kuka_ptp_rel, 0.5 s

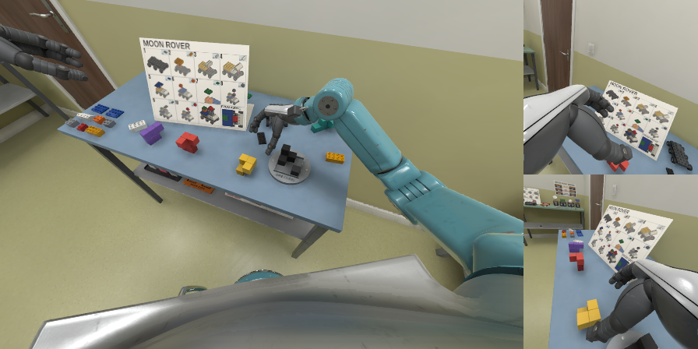R joints 46 28 -33 108 56 -73 39, 508 -65 153, -17 52 -84, 95 31 0, 85, tips 15 -3 124, 21 96 126, 4 97 125. L joints 103 81 -77 121 74 -48 96, 527 274 372, 37 -72 -58, -89 -45 0, 69, tips 15 -5 124, 21 -88 125, 4 -89 126. Torso joints 304. Base. Camera 139 -11 526, 55 -8 -83, -15 -99 0

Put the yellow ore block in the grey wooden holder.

R: PTP_REL {A1 7.03, A2 -0.45, A3 -5.15, A4 -4.88, A5 6.46, A6 -4.48, A7 -18.06}
R: GRIP(84.8)
L: GRIP(69.0)
